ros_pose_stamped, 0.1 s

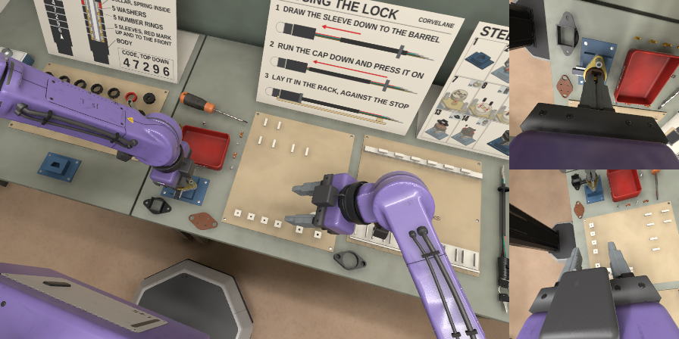R 398 -237 177, -5 64 -77, 100 7 0, 51. L 396 35 72, 0 0 -100, 100 7 0, 5. Base. Camera 218 -217 787, 34 13 -93, 34 -94 0
right_pose: {position: {x: 0.3985, y: -0.2371, z: 0.1765}, orientation: {x: -0.639, y: -0.689, z: -0.233, w: 0.250}}
right_gripper: {position: 0.0510}
left_pose: {position: {x: 0.3962, y: 0.0348, z: 0.0721}, orientation: {x: 0.682, y: 0.731, z: -0.002, w: 0.001}}
left_gripper: {position: 0.0048}
base: {forward: 0.0000, left: 0.0000, turn_left: 0.000}

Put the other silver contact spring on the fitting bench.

right_pose: {position: {x: 0.3985, y: -0.2370, z: 0.1765}, orientation: {x: -0.639, y: -0.689, z: -0.233, w: 0.250}}
left_pose: {position: {x: 0.3961, y: 0.0350, z: 0.0718}, orientation: {x: 0.682, y: 0.731, z: -0.003, w: 0.000}}
left_gripper: {position: 0.0063}
base: {forward: 0.0001, left: 0.0001, turn_left: 0.000}
